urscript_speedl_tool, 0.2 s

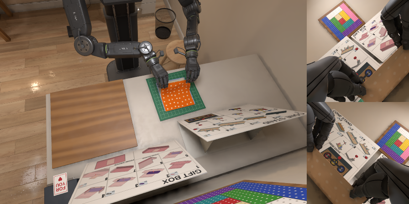R 108 703 403, 31 80 -52, 40 -60 -69, 0, tips 12 36 106, 17 43 106, 3 42 106, -10 38 102, -23 40 92. L 226 703 435, 1 80 -60, -1 60 80, 0, tips 13 -36 105, 19 -43 106, 4 -40 106, -10 -38 102, -24 -40 92. Base. Camera 1633, 6 91 40, 100 -6 0

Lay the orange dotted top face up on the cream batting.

speedl(in_tool([0.013, -0.050, 0.006, 0.00, 0.00, 0.00]), a=5) # right
rq_move(255) # right
set_thumb([0.000, 0.000, 0.000]) # right
set_index([0.000, 0.000, 0.000]) # right
set_middle([0.000, 0.000, 0.000]) # right
set_ring([0.000, 0.000, 0.000]) # right
set_little([0.000, 0.000, 0.000]) # right
speedl(in_tool([0.015, 0.056, 0.006, 0.00, 0.00, 0.00]), a=5) # left
rq_move(255) # left
set_thumb([0.000, 0.000, 0.000]) # left
set_index([0.000, 0.000, 0.000]) # left
set_middle([0.000, 0.000, 0.000]) # left
set_ring([0.000, 0.000, 0.000]) # left
set_little([0.000, 0.000, 0.000]) # left
set_base([0.000, 0.000, 0.00])
